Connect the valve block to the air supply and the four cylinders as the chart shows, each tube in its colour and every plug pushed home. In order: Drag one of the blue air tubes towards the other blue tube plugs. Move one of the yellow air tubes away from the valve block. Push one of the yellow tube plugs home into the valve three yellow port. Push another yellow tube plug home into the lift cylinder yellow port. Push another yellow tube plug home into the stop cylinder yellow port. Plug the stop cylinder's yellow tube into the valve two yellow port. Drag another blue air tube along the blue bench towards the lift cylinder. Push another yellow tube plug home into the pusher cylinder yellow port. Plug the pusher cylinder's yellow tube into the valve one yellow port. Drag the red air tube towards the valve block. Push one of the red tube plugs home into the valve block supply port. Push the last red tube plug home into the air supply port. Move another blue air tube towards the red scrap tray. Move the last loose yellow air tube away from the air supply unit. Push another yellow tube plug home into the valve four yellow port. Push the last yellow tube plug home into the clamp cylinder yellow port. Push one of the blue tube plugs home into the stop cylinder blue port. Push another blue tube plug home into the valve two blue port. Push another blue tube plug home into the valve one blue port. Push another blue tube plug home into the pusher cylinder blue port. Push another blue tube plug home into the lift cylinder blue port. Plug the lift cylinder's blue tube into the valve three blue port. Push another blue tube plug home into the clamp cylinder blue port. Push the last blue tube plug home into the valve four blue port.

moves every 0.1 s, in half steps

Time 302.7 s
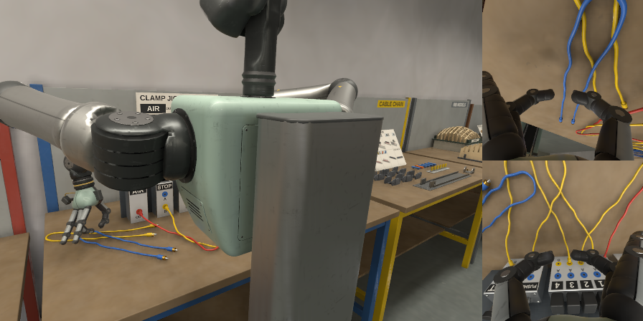C514 R521585533496600506417500444024t500478629i523601630m500520631r477601631e590497500 L386615459523596488528505596024t500522629i523397629m500480631r477398629e381510400

hold
hold
L502514499498500501500
L504530501
L504544501496500501500
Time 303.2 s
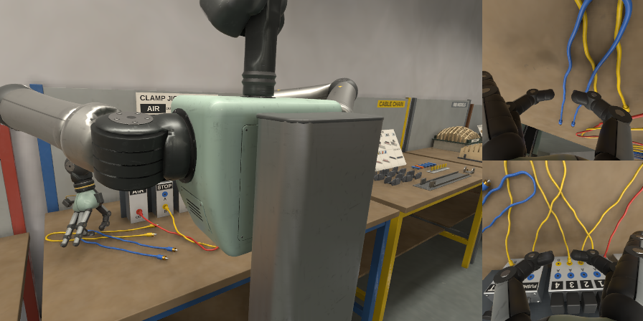C514 R521585533496600506417500444024t500478629i523601630m500520631r477601631e590497500 L386619459523596487528506596024t500522629i523397629m500480631r477398629e382513402

L503546501496500501500
L502544499e509538520
L501534497e501538508
L501526496e500530506
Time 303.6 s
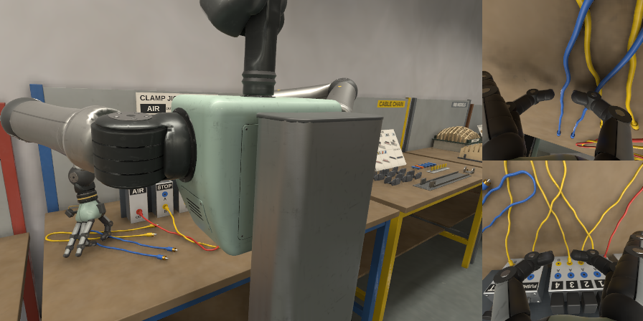C514 R521585533496600506417500444024t500478629i523601630m500520631r477601631e590497500 L387628459523596485528508596024t500522629i523397629m500480631r477398629e383520406

L501518497
L501508497
hold
hold
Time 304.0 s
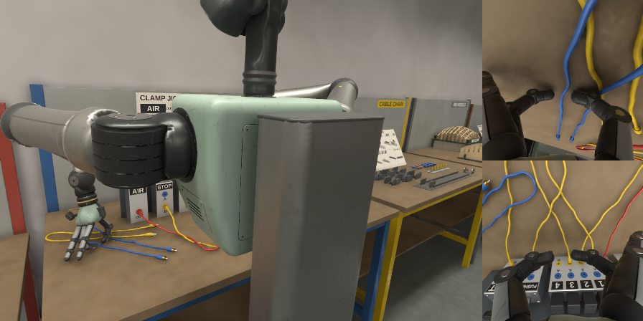C514 R521585533495600506417500444024t500478629i523601630m500520631r477601631e590497500 L387630459523596486528507596023t500522628i523397629m500480631r477398629e383522405

Lt500500501
Lt500499501m500502500
Lt500496501m500505500
Lt500496501m500505500
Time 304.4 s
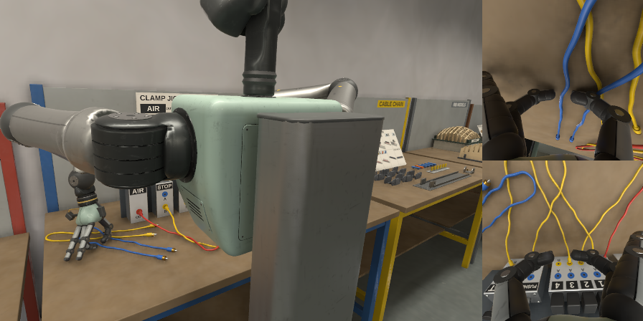C514 R521585533496600506417500444024t500478629i523601630m500520631r477601631e590497501 L387630460523596486528507596019t500520628i523397629m500483631r477398629e383522405

Lt500496501m500505500
Lt500496500m500505500
Lm500505500
Lt500497500m500505500
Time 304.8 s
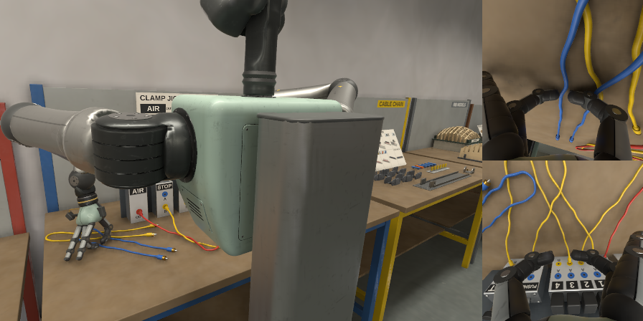C514 R521585533496600506417500444024t500478629i523601630m500520631r477601631e590497500 L387630460523596486528507596010t500516628i523397629m500488631r477398629e383522406

Lt500497501m500505500
Lt500497501m500505500
Lt500496501m500505500
L500504494498500501500m500505500
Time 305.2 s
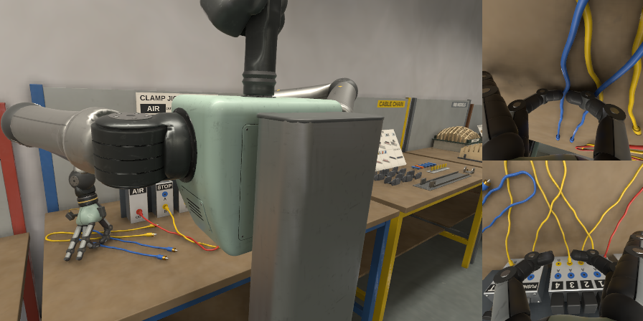C514 R521585533496600506417500444024t500478629i523601630m500520631r477601631e590497500 L387630460523596486528508596002t500513628i523397629m500493631r477398629e383522406

Lt500496501m500505500
Lt500496500m500506499
L500504494t500495500
Lt500496498i500501501m500508495r500501501
